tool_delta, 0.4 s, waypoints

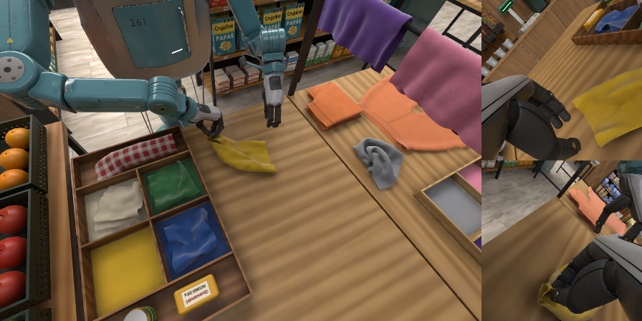R -78 547 451, 0 100 0, 91 0 42, 0, tips 12 42 123, 17 53 125, 3 52 124. L 112 519 487, 3 99 -13, -18 13 98, 26, tips 15 -26 124, 21 -67 125, 4 -67 125. Base. Camera 1379, 3 85 53, 100 -4 0

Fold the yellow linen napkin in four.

R500500500500500500501t507522491i502485493m501493496 L509488517495501507487t500495500i500508500m500508500 B500500500
